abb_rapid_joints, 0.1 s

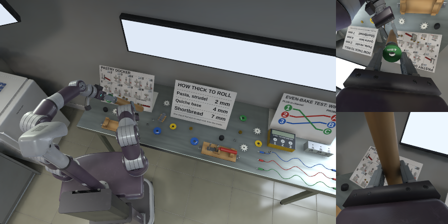R joints -8 24 73 93 0 -114 152, 478 -129 247, 96 14 22, 3 -89 46, 44. L joints -23 3 8 104 27 43 -24, 425 -43 415, 26 -45 -85, 55 79 -25, 49. Torso joints 826. Base. Camera -319 -363 1474, 51 -1 -86, -7 -100 -2
T_ROB_R: MoveAbsJ [-8.1,24.4,72.6,93.5,-0.2,-113.6,152.1], vmax, fine, tool0;
T_ROB_R: g_MoveTo 43.5;
T_ROB_L: MoveAbsJ [-23.3,2.8,7.8,103.9,27.1,42.6,-24.4], vmax, fine, tool0;
T_ROB_L: g_MoveTo 49.3;
Set_torso [826.4];
Set_base [0.0,0.0,0.0];

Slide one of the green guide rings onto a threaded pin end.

T_ROB_R: MoveAbsJ [-8.2,24.4,72.6,93.5,-0.2,-113.6,152.1], vmax, fine, tool0;
T_ROB_R: g_MoveTo 33.3;
T_ROB_L: MoveAbsJ [-24.1,3.6,8.8,104.4,27.4,40.3,-24.5], vmax, fine, tool0;
T_ROB_L: g_MoveTo 39.3;
